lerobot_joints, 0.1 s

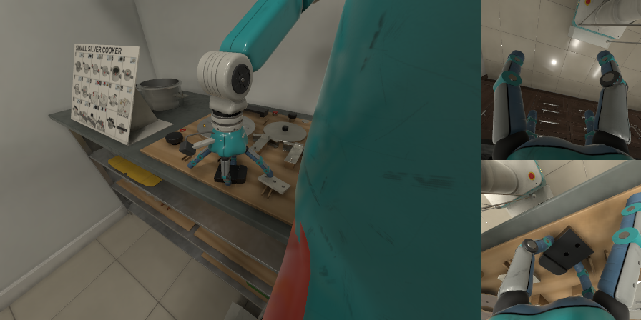R joints 65 74 -102 131 60 -58 147, 285 -312 25, 0 1 -100, 36 -93 -1, 49, tips 0 -23 126, 98 0 106, 0 39 124, -95 0 109. L joints 64 83 -69 140 -94 80 -48, 299 298 170, 0 0 -100, -50 -87 0, 126, tips 0 73 123, 73 0 123, 0 -73 123, -73 0 123. Torso joints 505. Base. Head -60 38. Camera 119 -74 292, 39 -68 -62, -87 -50 0
{"right_j1.pos": 65.2, "right_j2.pos": 74.4, "right_j3.pos": -102.2, "right_j4.pos": 130.9, "right_j5.pos": 60.5, "right_j6.pos": -57.8, "right_j7.pos": 147.2, "right_grip.pos": 39, "right_thumb_x.pos": 0.0, "right_thumb_y.pos": -23.0, "right_thumb_z.pos": 126.5, "right_index_x.pos": 98.3, "right_index_y.pos": 0.0, "right_index_z.pos": 106.4, "right_middle_x.pos": 0.0, "right_middle_y.pos": 39.0, "right_middle_z.pos": 124.3, "right_ring_x.pos": -94.6, "right_ring_y.pos": 0.0, "right_ring_z.pos": 108.9, "left_j1.pos": 63.7, "left_j2.pos": 82.8, "left_j3.pos": -68.5, "left_j4.pos": 140.1, "left_j5.pos": -94.2, "left_j6.pos": 79.9, "left_j7.pos": -48.0, "left_grip.pos": 100, "left_thumb_x.pos": 0.0, "left_thumb_y.pos": 72.7, "left_thumb_z.pos": 123.1, "left_index_x.pos": 72.8, "left_index_y.pos": 0.0, "left_index_z.pos": 123.1, "left_middle_x.pos": 0.0, "left_middle_y.pos": -72.8, "left_middle_z.pos": 123.1, "left_ring_x.pos": -72.8, "left_ring_y.pos": 0.0, "left_ring_z.pos": 123.1, "t1.pos": 505.4, "forward.pos": 0.0, "left.pos": 0.0, "turn_left.pos": 0.0, "pan.pos": -59.9, "tilt.pos": 38.0}

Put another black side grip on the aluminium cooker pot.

{"right_j1.pos": 65.1, "right_j2.pos": 74.3, "right_j3.pos": -102.3, "right_j4.pos": 130.7, "right_j5.pos": 60.2, "right_j6.pos": -57.9, "right_j7.pos": 147.3, "right_grip.pos": 27, "right_thumb_x.pos": 0.0, "right_thumb_y.pos": -8.1, "right_thumb_z.pos": 121.3, "right_index_x.pos": 98.2, "right_index_y.pos": 0.0, "right_index_z.pos": 106.5, "right_middle_x.pos": 0.0, "right_middle_y.pos": 20.1, "right_middle_z.pos": 120.3, "right_ring_x.pos": -97.8, "right_ring_y.pos": 0.0, "right_ring_z.pos": 105.9, "left_j1.pos": 63.8, "left_j2.pos": 82.7, "left_j3.pos": -68.5, "left_j4.pos": 140.1, "left_j5.pos": -94.1, "left_j6.pos": 80.0, "left_j7.pos": -48.0, "left_grip.pos": 100, "left_thumb_x.pos": 0.0, "left_thumb_y.pos": 72.7, "left_thumb_z.pos": 123.1, "left_index_x.pos": 72.8, "left_index_y.pos": 0.0, "left_index_z.pos": 123.1, "left_middle_x.pos": 0.0, "left_middle_y.pos": -72.8, "left_middle_z.pos": 123.1, "left_ring_x.pos": -72.8, "left_ring_y.pos": 0.0, "left_ring_z.pos": 123.1, "t1.pos": 505.3, "forward.pos": -0.2, "left.pos": 0.0, "turn_left.pos": 0.0, "pan.pos": -59.8, "tilt.pos": 38.0}
